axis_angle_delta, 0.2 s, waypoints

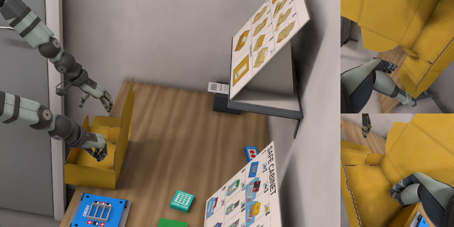R 614 4 858, 1 25 -97, 87 48 13, 0, tips 11 36 102, 19 41 105, 3 42 105, -11 42 102. L 553 226 883, -2 24 -97, -100 -4 1, 81, tips 13 10 103, 18 -89 104, 4 -90 105, -11 -90 102. Base. Camera 905 -1167 1812, -5 84 -54, 99 13 10

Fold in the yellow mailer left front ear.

right position: 2.0 0.4 -3.3; rotation: 0.12 -0.97 -0.19 0.2; thumb: 0.0 -0.1 0.0; index: 0.0 -0.1 0.0; middle: -0.1 0.0 0.0; ring: 0.0 0.0 0.0
left position: 0.5 0.1 -1.0; rotation: 0.49 -0.33 -0.81 0.3; gripper: 8.0; thumb: 0.0 0.0 0.0; index: 0.0 0.0 0.0; middle: 0.0 0.0 0.0; ring: 0.0 0.0 0.0
base: 0.0 0.0 0.0
